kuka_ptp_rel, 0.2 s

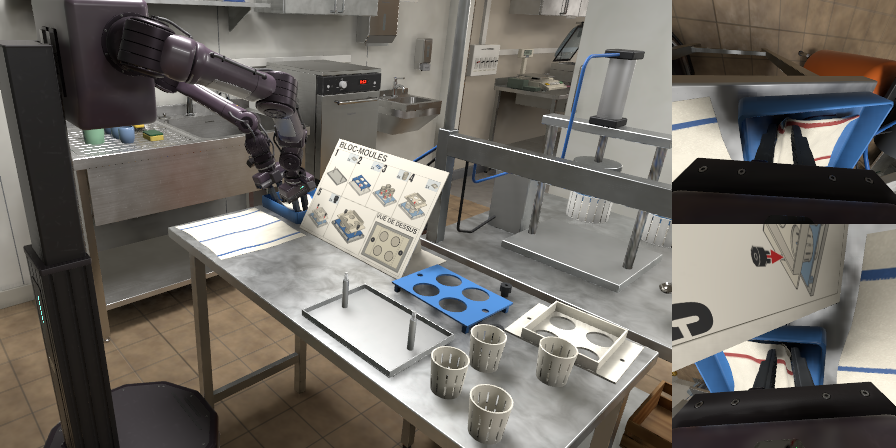R joints 71 13 -112 58 -40 -11 45, 601 -53 885, 31 13 -94, -95 -1 -31, 19. L joints 65 19 -101 60 -39 -12 34, 602 63 884, 30 -21 -93, 95 0 31, 19. Torso joints 909. Base. Camera -347 -1293 1501, 61 69 -39, 76 -65 4

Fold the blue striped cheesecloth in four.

R: PTP_REL {A1 2.40, A2 0.77, A3 2.13, A4 1.40, A5 -6.19, A6 3.97, A7 0.80}
L: PTP_REL {A1 2.09, A2 1.15, A3 2.24, A4 2.45, A5 -6.94, A6 1.77, A7 2.87}
